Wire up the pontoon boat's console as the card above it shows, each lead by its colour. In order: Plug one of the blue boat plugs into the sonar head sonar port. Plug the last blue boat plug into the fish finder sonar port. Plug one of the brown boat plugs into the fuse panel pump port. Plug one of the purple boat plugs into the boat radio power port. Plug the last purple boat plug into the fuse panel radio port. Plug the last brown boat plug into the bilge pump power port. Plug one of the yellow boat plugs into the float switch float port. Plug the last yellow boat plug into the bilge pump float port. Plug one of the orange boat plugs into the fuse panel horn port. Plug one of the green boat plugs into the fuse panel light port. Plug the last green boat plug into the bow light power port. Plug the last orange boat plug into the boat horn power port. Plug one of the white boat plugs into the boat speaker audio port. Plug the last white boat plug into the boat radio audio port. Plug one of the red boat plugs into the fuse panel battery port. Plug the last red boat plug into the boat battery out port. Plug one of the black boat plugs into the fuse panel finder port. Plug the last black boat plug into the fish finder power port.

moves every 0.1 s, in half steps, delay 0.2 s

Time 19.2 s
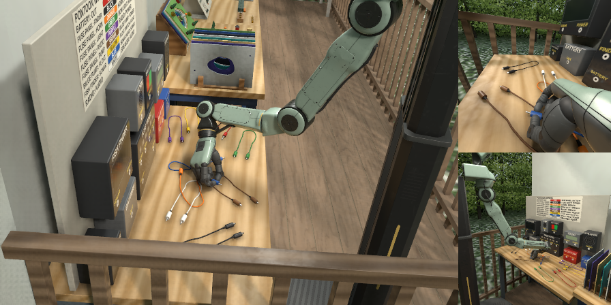C532 R501739572541588474447499415000t523547627i525574629m508551586r486548576e562669573

Ri500495499m500500498
R503502501t500499500i500498500m500500502r500500501
R502500499t500493501i499501501m500500507r500499506
R499500494t500490502i499502501m500501508r500499507
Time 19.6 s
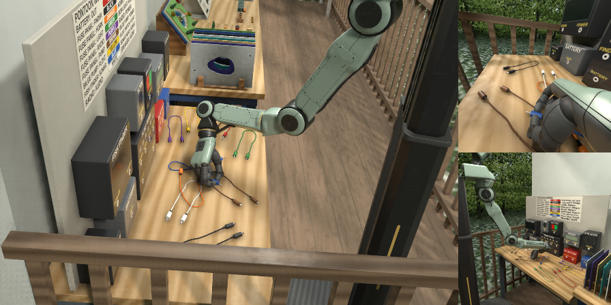C532 R501739572541588474447499415000t523547627i524574630m508552581r486549572e561669573

R498502492t500501500i500499500
R497502495t500507498i500497499m500501500r500501500
Rt501511497i501495499m500500496r500500496
R499502498t500499500i500501501m500500501r500500501
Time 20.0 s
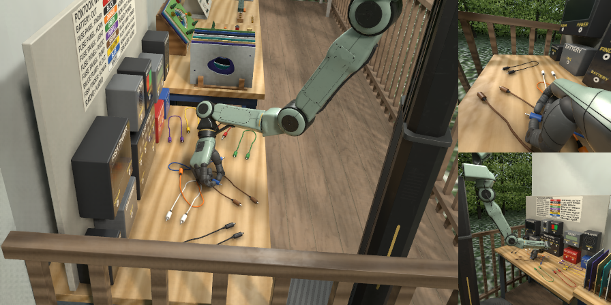C532 R501739571541587474446500416002t522541629i524573629m508552589r487548579e562669572

R500504500t500500499i500499500m500500502r500500502
Rt500503498i500497499m500500499r500501499
Rt501506498i501495499m500500496r500500496
Rr500500496
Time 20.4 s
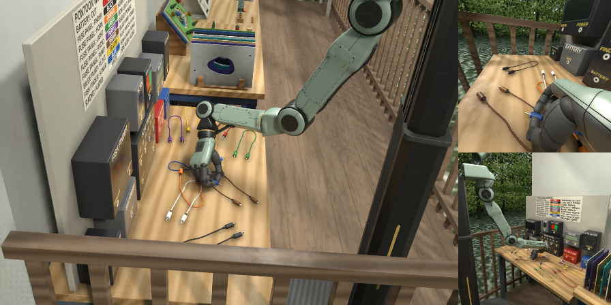C532 R501739571541587474447499415000t522544628i524572629m508552588r487548578e561669572

Rm500500496r500500497
Rm500500496r500501497
Ri500495498r500501497
Rm500500496r500501497
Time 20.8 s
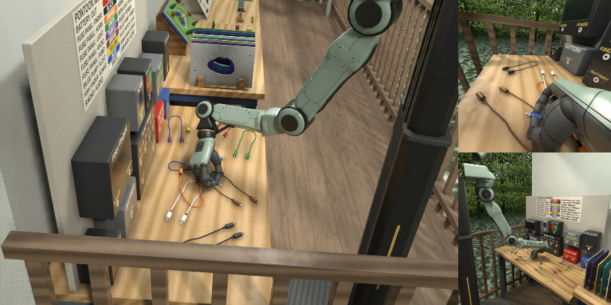C532 R501739571541588474447499415000t523545628i525571630m508552584r487549574e561669572

hold
Rt500505497m500500497r500501497
Rm500501497
R500500500500500500500
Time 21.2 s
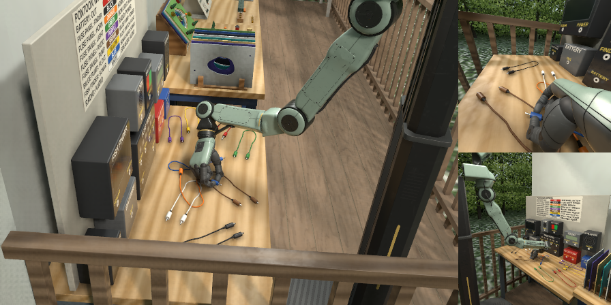C532 R501739571541587474447499415000t523545628i524571629m508553578r486550570e561669572

Rr500501499
hold
hold
R500500500
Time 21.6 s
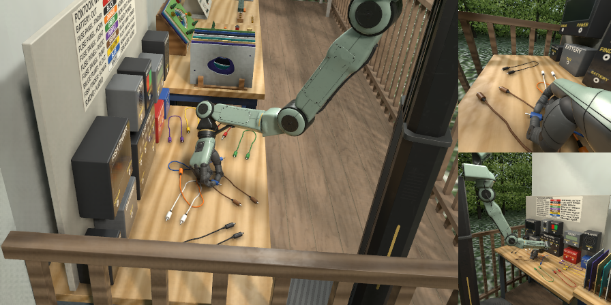C532 R501739571541588474447499415000t522545628i524571630m508553576r486551568e561669572

hold
hold
hold
Rt501505498m500501500
Rt500502499i500497499m500500502r500499502
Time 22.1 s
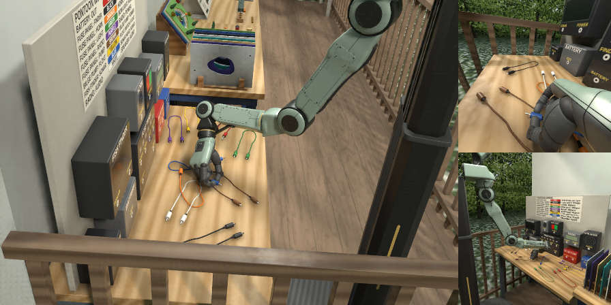C532 R501739571541587474447499415000t522545628i524571630m508553576r486551568e562669572

Rt500497500i500501500m500500507r500499506
Rt500492502i499505501m500498512r500496509
Rt500491502m500499510r500497509
Rt500493501i499505501m500500507r500499506
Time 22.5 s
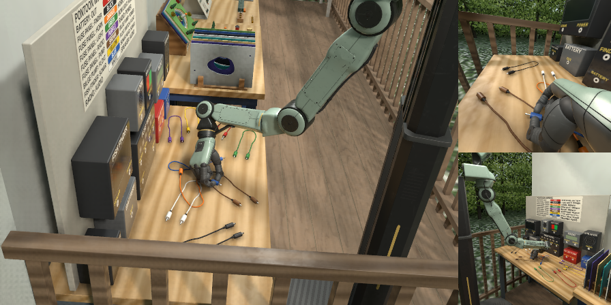C532 R501739571541587474447499415000t522543628i524572630m508553580r487550571e561669572

Rt500497500i499504501r500501504
Rt500500499i499504501
Rr500500501
R497502502
